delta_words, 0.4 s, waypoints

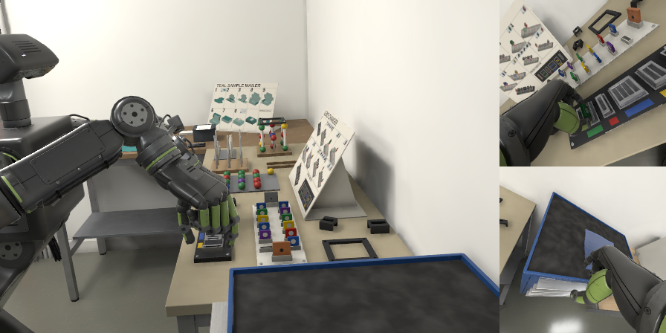R -84 317 654, 1 100 1, 94 0 -33, 36, tips 15 12 124, 15 81 125, 7 44 74, -10 40 66, -21 39 60. L -132 508 1236, 1 100 0, -100 1 -2, 14, tips 15 -26 124, 15 -65 125, 7 -45 63, -10 -42 56, -22 -42 51. Base. Camera 558, -2 29 96, 100 6 0

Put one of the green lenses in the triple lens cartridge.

R right 0 tipaway 0 open 1t500500500i500500500m500500499r500500500l500500500 L down 4 tipaway 0 open 2t500503500i500498500m500500500r500500500l501500500 B500500500
